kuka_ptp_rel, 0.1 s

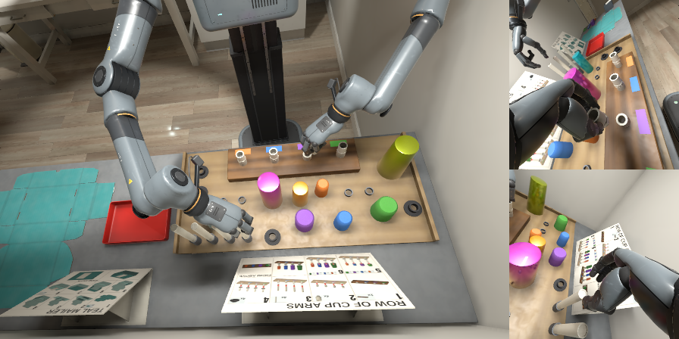R joints 50 41 -45 61 -91 58 132, 652 -106 260, 0 1 -100, 49 87 1, 40, tips 17 19 123, 26 75 125, 6 75 125, -13 40 67. L joints 22 73 -55 109 -93 33 140, 405 151 168, 2 1 -100, -42 91 0, 22, tips 17 -27 123, 25 -66 125, 6 -65 124, -14 -43 57. Torso joints 820. Base. Camera 848 23 948, -44 -9 -89, 9 99 -14

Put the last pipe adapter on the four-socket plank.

R: PTP_REL {A1 -0.09, A2 0.09, A3 0.00, A4 0.20, A5 -0.03, A6 -0.06, A7 0.08}
L: PTP_REL {A1 -4.60, A2 -2.19, A3 4.94, A4 2.29, A5 -9.62, A6 2.55, A7 10.33}
L: GRIP(7.2)
